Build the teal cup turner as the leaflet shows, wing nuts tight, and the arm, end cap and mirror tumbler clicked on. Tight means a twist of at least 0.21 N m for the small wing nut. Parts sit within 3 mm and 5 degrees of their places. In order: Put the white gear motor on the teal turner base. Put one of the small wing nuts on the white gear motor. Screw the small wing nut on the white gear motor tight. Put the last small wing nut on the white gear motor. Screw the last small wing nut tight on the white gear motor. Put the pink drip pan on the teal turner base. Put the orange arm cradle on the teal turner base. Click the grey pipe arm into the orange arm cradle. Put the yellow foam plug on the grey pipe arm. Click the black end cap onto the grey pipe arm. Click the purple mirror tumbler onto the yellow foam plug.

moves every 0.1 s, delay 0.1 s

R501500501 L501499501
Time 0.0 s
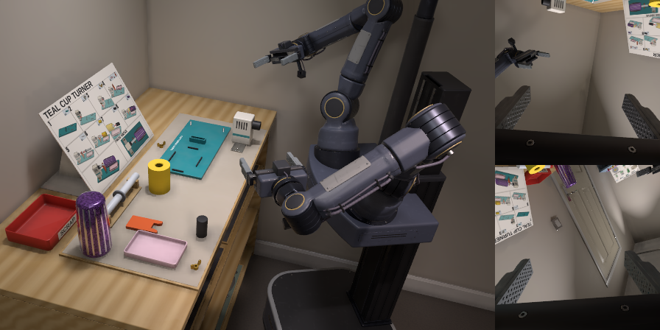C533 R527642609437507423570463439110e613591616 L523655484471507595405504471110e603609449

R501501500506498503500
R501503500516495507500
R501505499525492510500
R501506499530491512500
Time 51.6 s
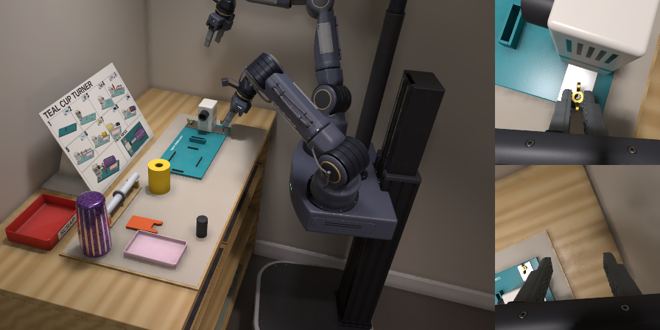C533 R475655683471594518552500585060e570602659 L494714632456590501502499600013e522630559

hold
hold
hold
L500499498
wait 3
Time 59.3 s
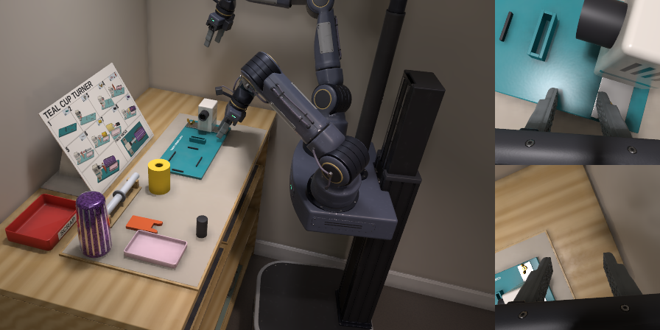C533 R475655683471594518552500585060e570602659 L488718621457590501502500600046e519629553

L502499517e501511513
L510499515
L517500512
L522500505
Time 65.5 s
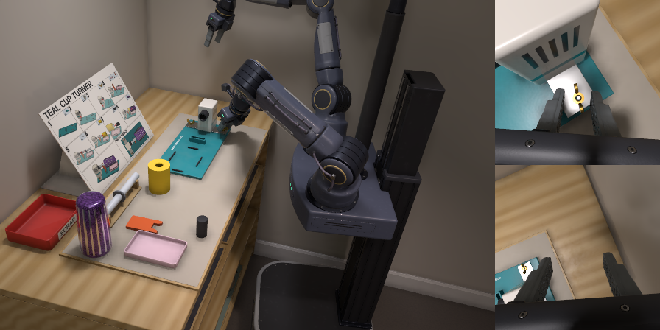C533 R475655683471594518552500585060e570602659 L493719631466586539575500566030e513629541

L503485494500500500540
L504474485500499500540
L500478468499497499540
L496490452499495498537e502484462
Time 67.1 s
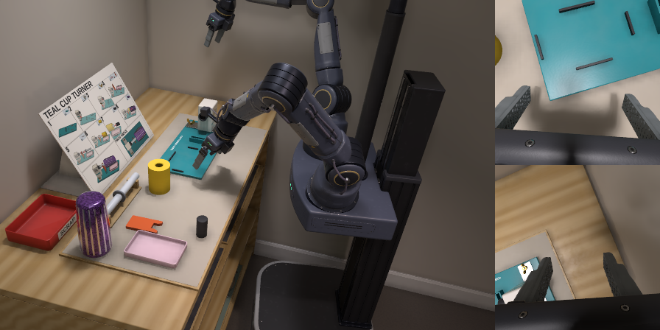C533 R475655683471594518552500585060e570602659 L482710556464590525554499584110e531610486

L492498445499494498500
L492498445499494498500
L493498444499494499500
L494498445499494499500e522501477
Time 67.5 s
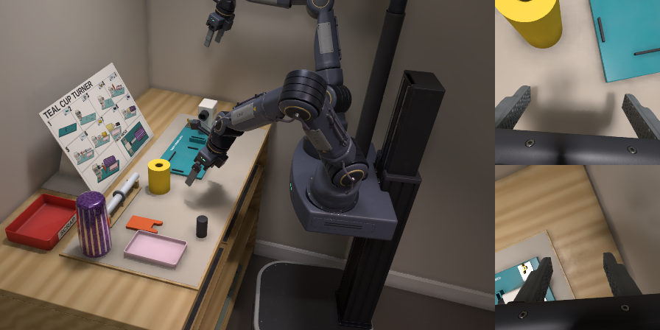C533 R475655683471594518552500585060e570602659 L478709533464591521547498588110e541608475

L493498444498494498500e520503478
L492499444499494498500e517505480
L491499444499494498500e516505482
L491499445499494499500e514506484
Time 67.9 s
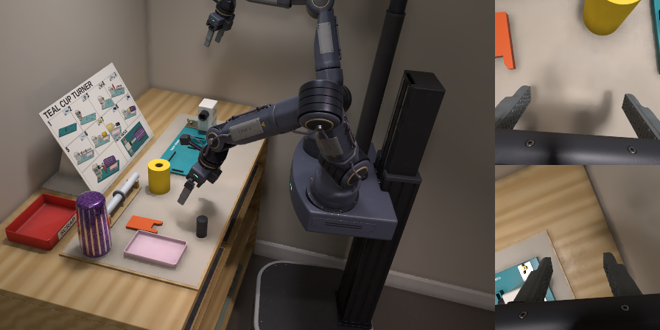C533 R475655683471594518552500585060e570602659 L474709510465592517539498592110e549610466

L491499444498494499500
L492498444499494499500
L492498445499494498500
L492498445499494498500
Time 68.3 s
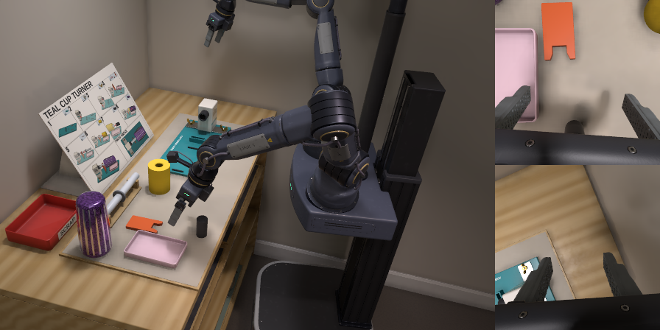C533 R475655682471594518552500585060e570602659 L470708487466593513531499595110e554613460

L492497445498494499500
L493498450498495499500e503512487
L495506464499496499500
L497514480
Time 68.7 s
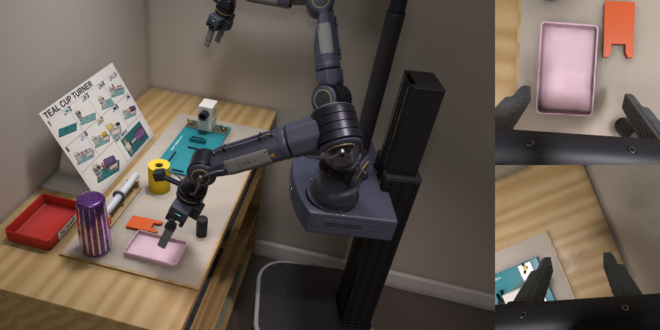C533 R475655682471594518552500585060e570602659 L467709467467594509524499597110e555617455

L498511493
L500504498
hold
hold
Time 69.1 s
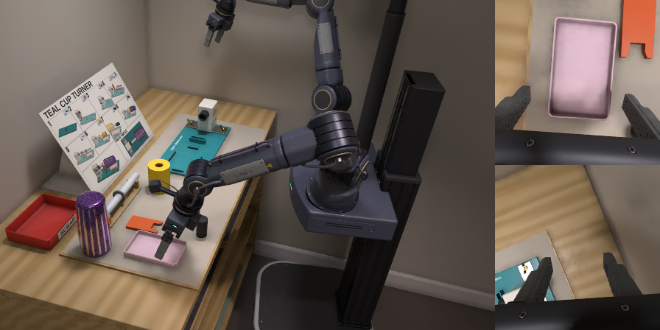C533 R475655682471594518552500585060e570602659 L466712465467594509524500597110e554619454

hold
hold
L501499501
L501499502500499500500
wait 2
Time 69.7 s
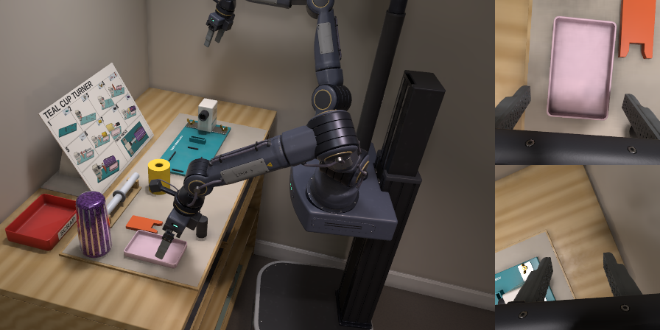C533 R475655682471594518552500585060e570602659 L466712466467594508523500597110e554619454

hold
L495509502500501500500
L490519504
L491524504
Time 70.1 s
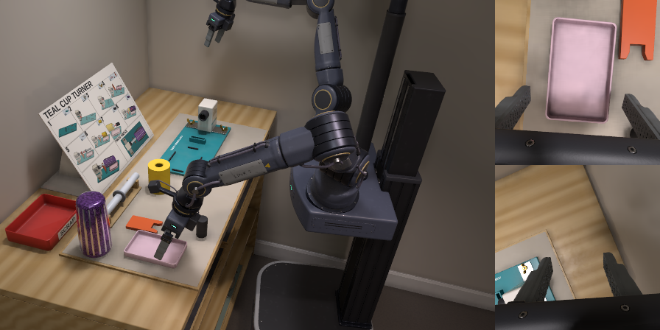C533 R475655682471594518552500585060e570602659 L464716467467594508524500597110e551622453

L496520502
L500512500
L500504500
hold
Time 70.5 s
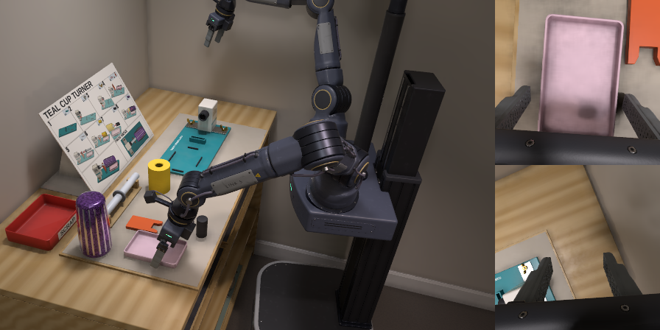C533 R475655682471594518552500585060e570602659 L463722467467594508524500597110e548625453

L501499500500500500460
L501499500500500500460
L501499500500500501460
L501499500500500501460
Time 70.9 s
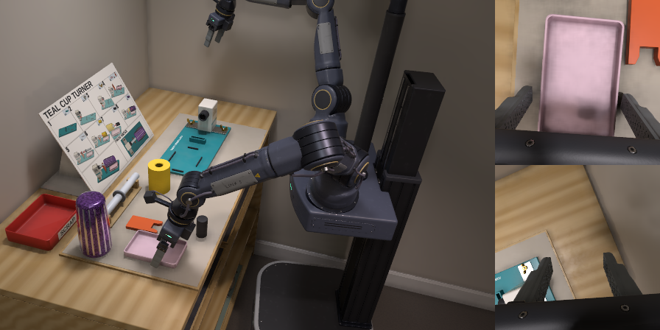C533 R475655682471594518552500585060e570602659 L462722467467594509524500597091e547625453

L501499500500500500460
L501499500500500500490
L501499500500500500490
L501499500500500500490
hold
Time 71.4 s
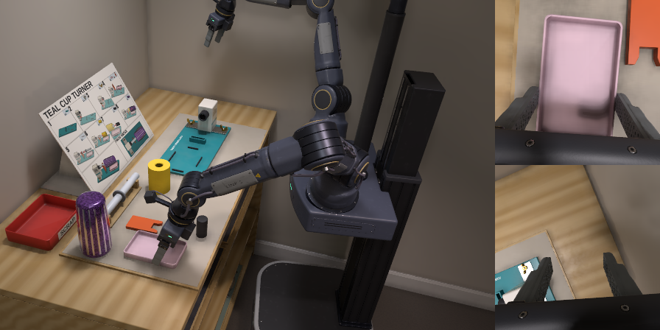C533 R475655682471594518552500585060e570602659 L463722467467594509524500597090e548625453

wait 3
L502483502500501500500
L505467505500502500500
L516458514499506500500
L527461525499510499500e526474511
